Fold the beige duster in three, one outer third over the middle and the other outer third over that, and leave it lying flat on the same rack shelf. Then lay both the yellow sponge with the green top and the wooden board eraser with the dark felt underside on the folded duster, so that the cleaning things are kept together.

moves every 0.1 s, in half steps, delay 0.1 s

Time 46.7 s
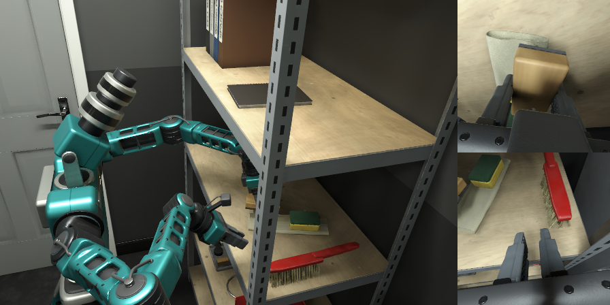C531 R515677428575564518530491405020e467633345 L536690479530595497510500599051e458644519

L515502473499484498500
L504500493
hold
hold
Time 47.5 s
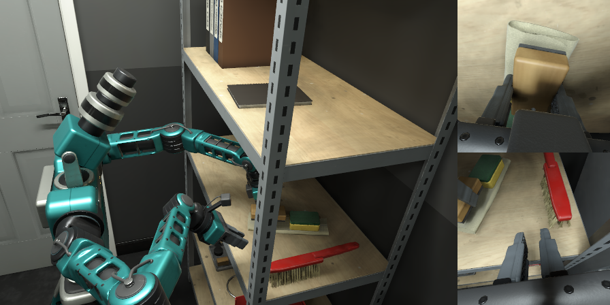C531 R515677428575564518530491405020e467633345 L539695475531595499503500600051e459648513

L502528499
L500520500
L500510500
hold
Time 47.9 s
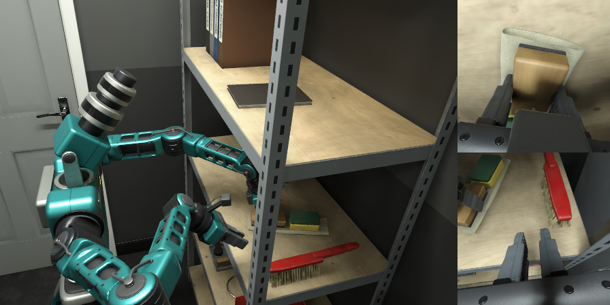C531 R515677428575564518530491405020e467633345 L540700475531595499503500600051e459650513

L500500500
hold
L500500500500500500525
hold
L500494500
L496474501
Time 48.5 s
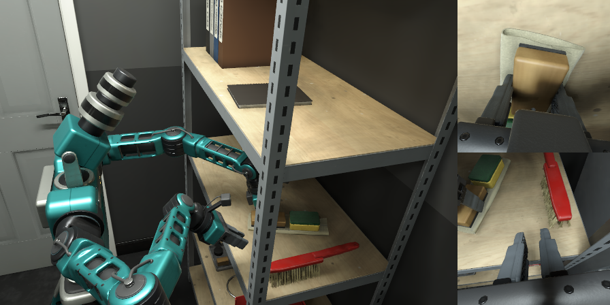C531 R515677428575564518530491405020e467633345 L540700475531595499503500600061e459650513

L490454501
L473440502
L456436505499502498500
L433450514500502494500
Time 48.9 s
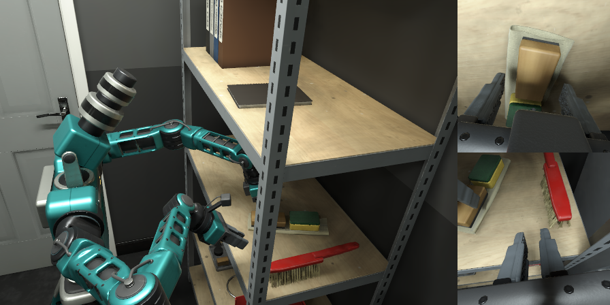C531 R515677428575564518530491405020e467633345 L534687475532595499504500600076e457642520

L416468521500502492500
L409480523500502492500
L409484523500502492500
L409484523498502492500
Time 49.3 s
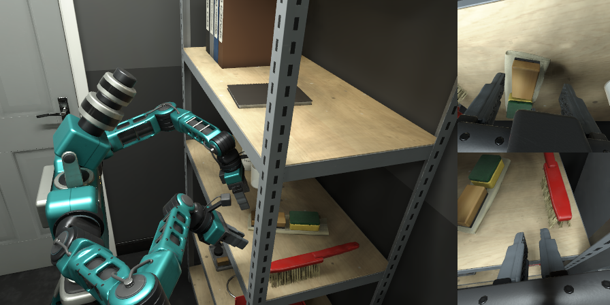C531 R515677428575564518530491405020e467633345 L515682480539592498506500600076e448637540

L409486523498502494500e450480565
L411486522500502494500
L416486521500502494500
L430488517500502494500
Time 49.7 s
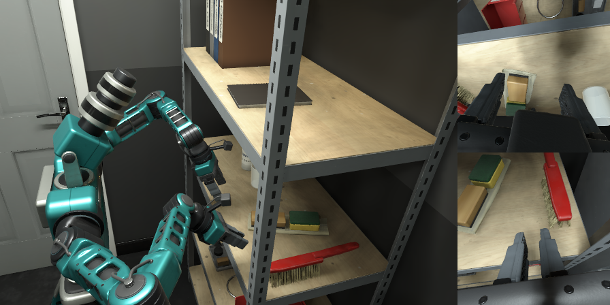C531 R515677428575564518530491405020e467633345 L495678485545589497507500600076e437633553

L446492514499502496500
L471498507
L492500502500500500500
L500500500
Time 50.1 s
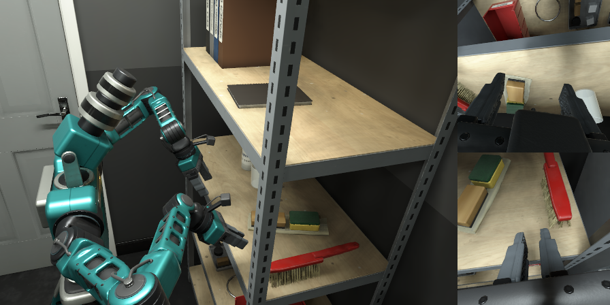C531 R515677428575564518530491405020e467633345 L488677487547588496508500600076e433633557

hold
hold
hold
hold
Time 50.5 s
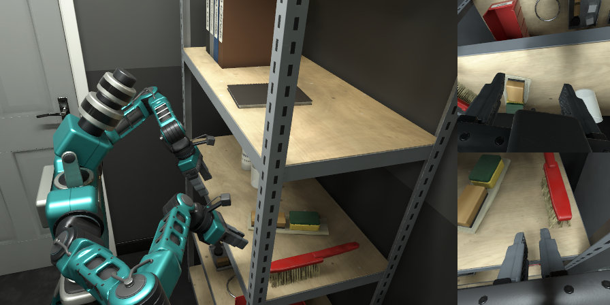C531 R515677428575564518530491405020e467633345 L488677487547588496508500600076e433632557

hold
hold
hold
hold
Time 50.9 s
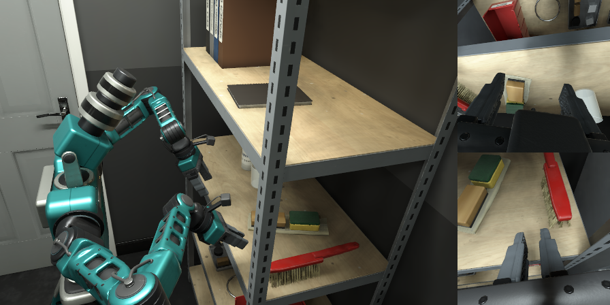C531 R515677428575564518530491405020e467633345 L488677487547588496508500600076e433632557

done
